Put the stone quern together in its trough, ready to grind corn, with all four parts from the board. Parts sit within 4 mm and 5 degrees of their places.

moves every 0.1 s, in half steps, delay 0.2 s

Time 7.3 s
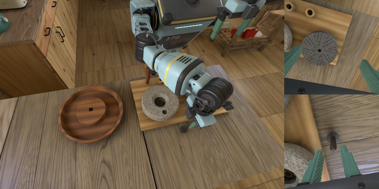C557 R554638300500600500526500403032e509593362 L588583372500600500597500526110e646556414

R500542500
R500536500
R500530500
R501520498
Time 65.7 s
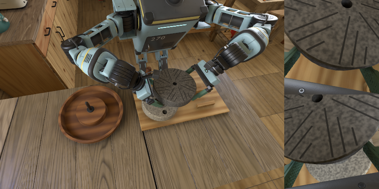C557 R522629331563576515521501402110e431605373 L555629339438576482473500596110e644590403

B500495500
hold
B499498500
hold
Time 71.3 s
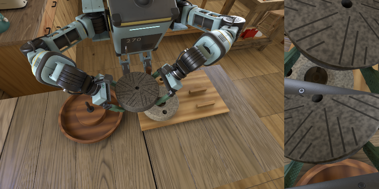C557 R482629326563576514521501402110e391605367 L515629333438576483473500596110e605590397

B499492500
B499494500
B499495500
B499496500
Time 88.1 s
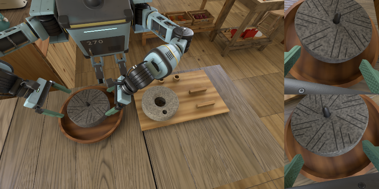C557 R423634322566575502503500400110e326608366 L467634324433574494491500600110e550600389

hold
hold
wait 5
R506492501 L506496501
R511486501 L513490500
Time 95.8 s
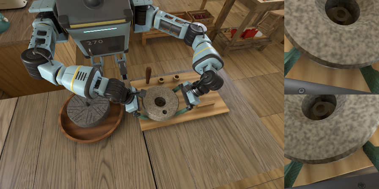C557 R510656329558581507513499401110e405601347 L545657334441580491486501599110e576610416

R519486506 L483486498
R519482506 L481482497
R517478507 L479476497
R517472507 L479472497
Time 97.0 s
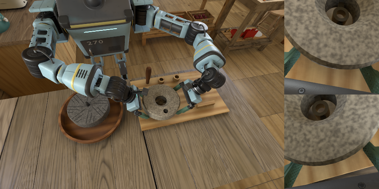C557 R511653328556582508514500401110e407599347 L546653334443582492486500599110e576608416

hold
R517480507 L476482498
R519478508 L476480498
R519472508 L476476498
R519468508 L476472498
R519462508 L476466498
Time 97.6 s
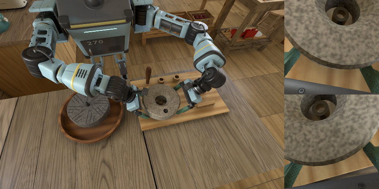C557 R511653328556582508514500401110e407598347 L546652334443582492486500599110e576608416

R517460507 L476462498
R517454507e504480505 L476458498e497482496
R517450507 L475456500
R515448506 L471454498
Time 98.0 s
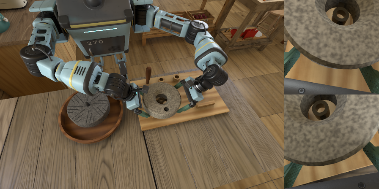C557 R511648328556582508514500401110e406596348 L546647334443582492486500599110e576606416

R511450506 L468456496
R504450505 L462456495
R502452505 L457458495
R498454504 L455458494
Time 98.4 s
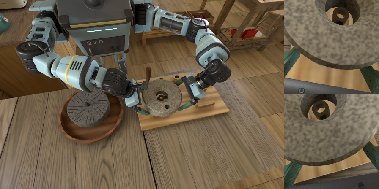C557 R509640328556582508514500401110e405592348 L544640333443582492486500599110e576603415

R496456503 L453460495
R494458503 L449464493
R492460502e479482500 L448466495
R491462504 L446468495e492488486
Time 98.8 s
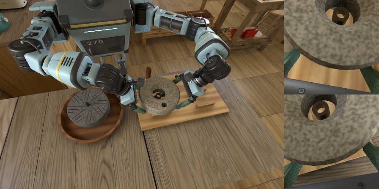C557 R505636327556582508514500401110e400590347 L540636332443582492486500599110e575601414

R491466504 L444470494
R489466503 L442468493
R486470504 L441472495
R487472507 L441474495
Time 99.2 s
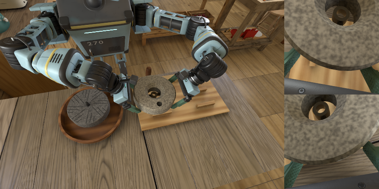C557 R499632326556582508514500401110e395587347 L534633331443582492486500599110e574599412

R487474507 L441474495
R487474507 L441476495
R487474507 L440476497
R487476507e474490502 L441478500
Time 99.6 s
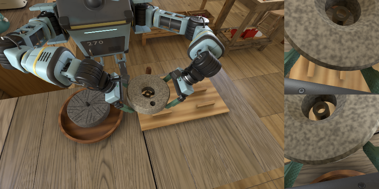C557 R491629325556582508513500401110e388586346 L526630330443582492486500599110e572598410

R485478506 L441478500
R485478506 L439480499
R485482506 L440482497
R485482506 L440482497
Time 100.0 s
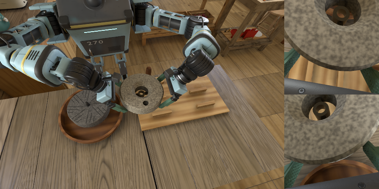C557 R485628325556582508513500401110e381585346 L520630330443582492486500599110e571597408

R485484506 L440482497
R485484506 L441482495
R486484504 L441482495
R486484504 L441482495
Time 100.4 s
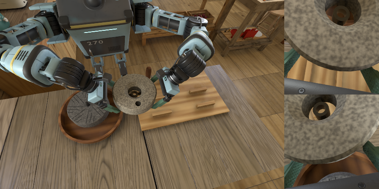C557 R478628324557582508513500401110e374586347 L513629329443582492486500599110e568597406

R485486506e475496504 L440484497
R485486506 L440484497
R485484506 L440484497
R484486505 L440486497
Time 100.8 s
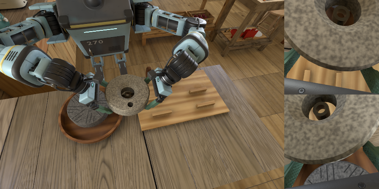C557 R471628323557582507513500401110e368586348 L506629328443582492487500599110e566596403

R485484506 L441484495
R485484506 L440482497
R487484507 L442482498
R487484507 L442482498
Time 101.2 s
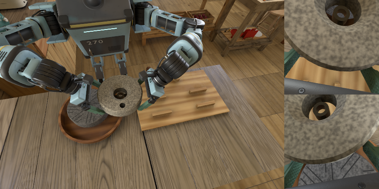C557 R463628322557582507513500401110e361587349 L498629327443582492487500599110e563596400

R486484504 L440482497
R486484504 L440482497
R485486506 L440482497e479488484
R485486506 L442482498
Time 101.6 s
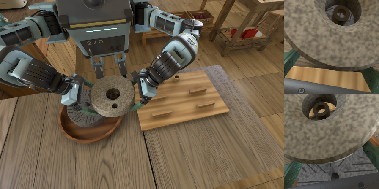C557 R456628321557582507513500401110e355588350 L491629326443582492487500599110e560595397

R486484508 L442482498
R486484508e478498511 L444482499
R486484508 L445482497
R486486508 L443482496
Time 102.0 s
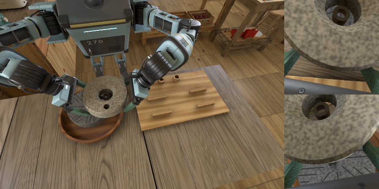C557 R449628320557582507512500401110e350588353 L484629325443582493487500599110e556594394

R486482504 L444480494
R487488507 L443484496
R487488507 L443486496e475490484
R487488507 L443484496
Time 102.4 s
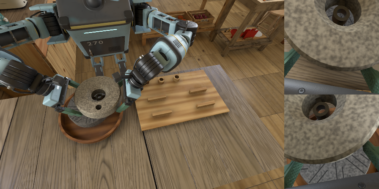C557 R441628319557582507512500401110e344590355 L476629324443582493488500599110e552594391

R487488507 L442484498
R487492507 L444488499
R490492506 L446490498
R493494508 L451490498
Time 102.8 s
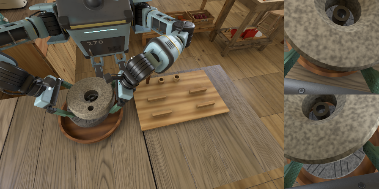C557 R435628319557582507512500401110e339591357 L470630323443582493487500599110e548593389

R497494510 L455492498
R501494510 L460490499
R504492509 L463488500
R509490509 L466486500
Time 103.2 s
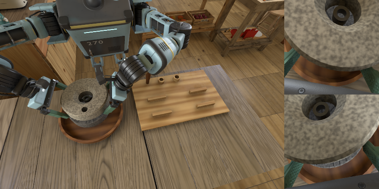C557 R430630318557582507512500401110e336593359 L465631323443582493488500599110e545593387

R511488508 L470486500
hold
hold
hold
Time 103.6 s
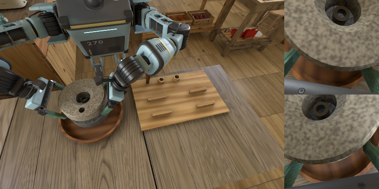C557 R428631318557582507512500401110e335593360 L463632323443582493488500599110e544594386

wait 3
R519488511 L478486502
R519490511 L477488504
R519492511 L476490503
R519494511 L476488503
R518494512 L476488503
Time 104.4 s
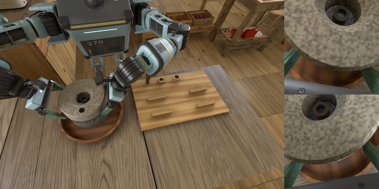C557 R428631318557582507512500401110e335594360 L463632323443582493488500599110e544594386

R520494513 L477488505
R520492513e503494499 L477490504
R521492511 L477488504
R519488511
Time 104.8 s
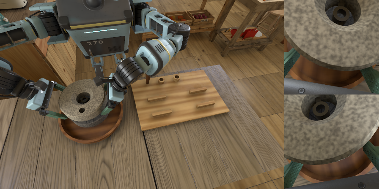C557 R428633319557582507512500401110e334594360 L463634323443582493488500599110e544594386

R519488511 L476486503
hold
hold
hold
hold
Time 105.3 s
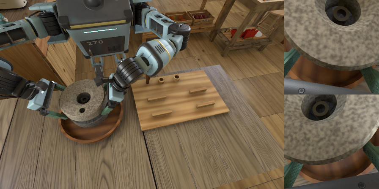C557 R428633319557582507512500401110e334594361 L463634324443582493488500599110e545594386

R520486509
R520488509 L477486501
R520490509 L477488501
R520492509 L477490501
R520494509 L478492502
R521494507 L478492502
R520494509 L478492502
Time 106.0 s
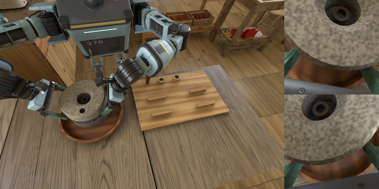C557 R428634319557582507512500401110e334594361 L463635324443582493487500599110e545595386

R520494509 L477492501
R520496509 L477494501
R520494509 L479494500
R520494509 L479494500
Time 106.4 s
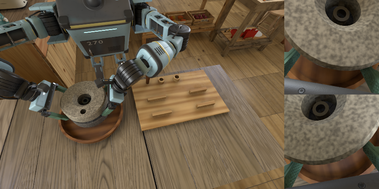C557 R428636319557582507512500401110e334595360 L463637324443582493487500599110e545596386

R519492511 L478494502
R519492511 L477494501
R519492511
L477494501
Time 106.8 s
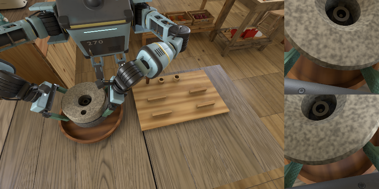C557 R428637319557582506512499401110e334595360 L463638323443582492488501599110e545597386

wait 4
R518494510 L478494502
hold
R515494510 L481494501
R513496509
L483496502
R511496508 L486496501
R510496508 L487498502
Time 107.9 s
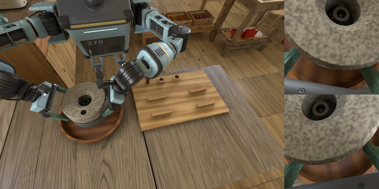C557 R428638319558581506512500401110e333596361 L463638323442581492487501599110e545597386

R508496507 L489498503
L491498504
R507494504 L491500504
R507494504 L493500505
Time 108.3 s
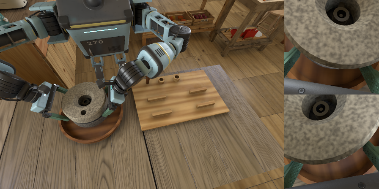C557 R428638319558581507512501401110e333596361 L463638323442581491487502599110e546597387

R505494503 L495500504
R503496504
L497502505
R501496503 L498502504
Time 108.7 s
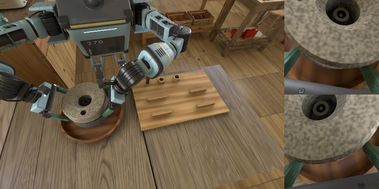C557 R427639319558581508512501401110e333596361 L463638323441580490487503599110e546598387

R501496503 L498502504
R501496503 L500502504
R502496501 L500502504
R502494501 L500502504
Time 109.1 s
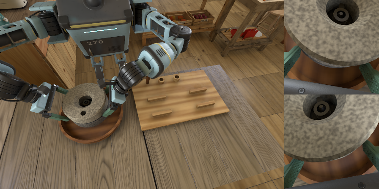C557 R426639319558581508512501401110e333597361 L464639324441580490487503599110e547598387

L500502504
R499496502
R497496501 L503504504
R496498503
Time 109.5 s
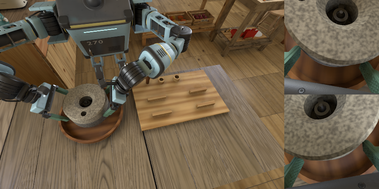C557 R426639319559581508512500401110e332597361 L464639324441580490487503599110e548598388

R496500500 L505506503
R496500500 L505506503
R496500500 L505504503
R496502500 L505504503
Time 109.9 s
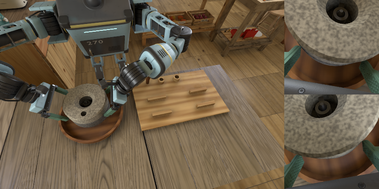C557 R425639319559580507513500401110e331597362 L465639324441580491487501599110e548599388

R496502498 L505502503
R496500498
R496500498 L503500499
hold
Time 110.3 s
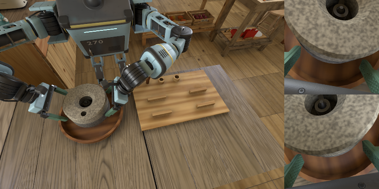C557 R425639319559580507513499401110e331598362 L466640324441580491487501599110e549599388

hold
hold
R497492501 L502494501
R496482500 L504488500
R491468500 L504478500
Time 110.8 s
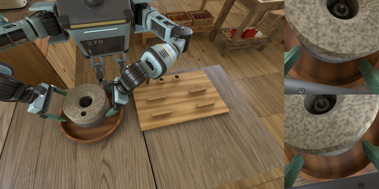C557 R424638319559580507513500401110e331598362 L466639324441580492487501599110e549599388

R485458499 L507472499
R480450498e492482510 L509468500
R476448498 L511464501
R474448497 L512462502
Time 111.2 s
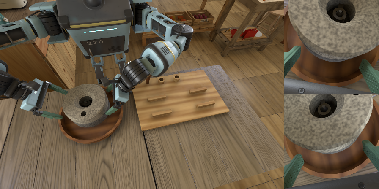C557 R421631319559580507513499401110e330595364 L468634324441580492487501599110e549596389

R471450495 L512464502
R469450494 L511464501
R464452494 L510464503
R465456497 L510466503
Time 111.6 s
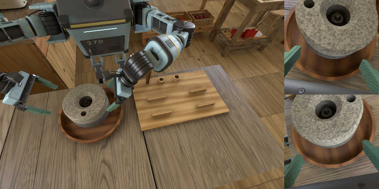C557 R415619318559580507513499401110e328592366 L470626325441580491487501599110e550593390

R465462497e492486511 L509468500e500480504
R474472497 L507478499
R483482498 L504486500
R492494498 L503494499
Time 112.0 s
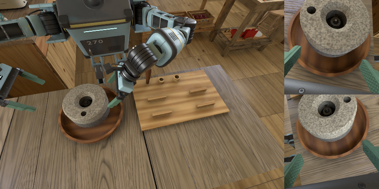C557 R408611317559580507513499401110e326590368 L472619325441580492487501599110e550589391

hold
R500500500
hold
L502498501500500500460
L506498506500498500460
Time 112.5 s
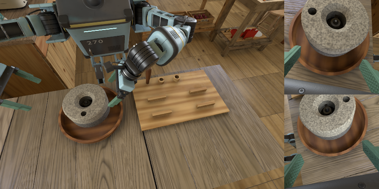C557 R407610317559580507513499401110e326590368 L472619325441580492487501599110e550589391

L511494513500496500460
L523490524501494498470
L535486533501492498500
L545488543501490498500
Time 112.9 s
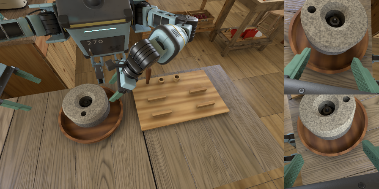C557 R407610317559580507513499401110e326590368 L476617329442580490483501599060e554588394

L552490551501488498500
L554492555501488498500
L553494556501488498500e552492563
Re500500500 L551498557501488498500
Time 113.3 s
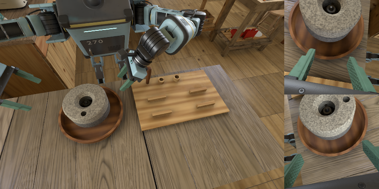C557 R407610317559580507513499401110e326590368 L487615340444581485475501597060e565587404

L551498562501486498500
L552498560502486496500
L552508560504486497500
L550514559502486496500
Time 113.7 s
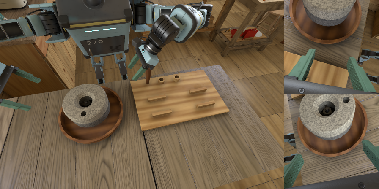C557 R407610317559580507513499401110e326590368 L497615351446582480466501594060e575586419

L545522559502488496500
L539524553502490496500
L531522544502490496500
L522518530503492499500
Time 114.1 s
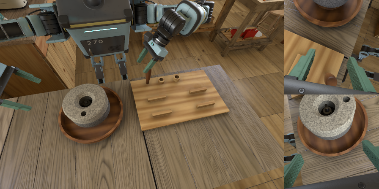C557 R407610317559580507513499401110e326590368 L506619363450583476457501590060e583590434

L515512519
L507508508501498498500
hold
hold
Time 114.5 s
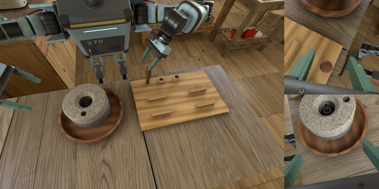C557 R407610317559580507513499401110e326590368 L510622368452584474454500589060e585592440

hold
L500504500500500500486
L503512499
L504524497
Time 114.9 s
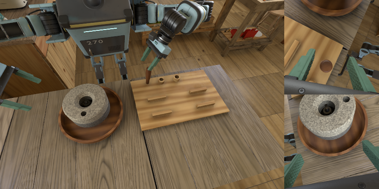C557 R407610317559580507513499401110e326590368 L510622368452584474453501588060e585592440

L503532495
L502538496
L501540498
L502542501
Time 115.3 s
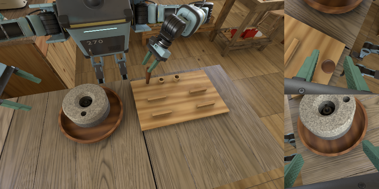C557 R407610317559580507513499401110e326590368 L510629367452584474453501588046e585595440

L500542500
L500540500e501508503
L500534500
L499526502
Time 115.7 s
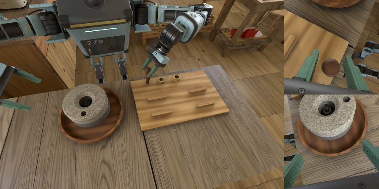C557 R407610317559580507513499401110e326590368 L510637367452584474453500588046e586597441

L499518502
hold
L500502500
hold
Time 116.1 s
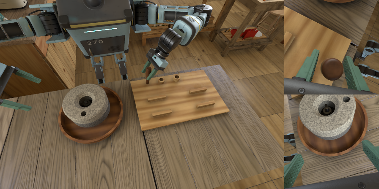C557 R407610317559580507513499401110e326590368 L510641368452584474453501588046e586599441

hold
L501500498500500500494
L500500496500500500460
L499500497500500500460
L500500500500500500467
hold
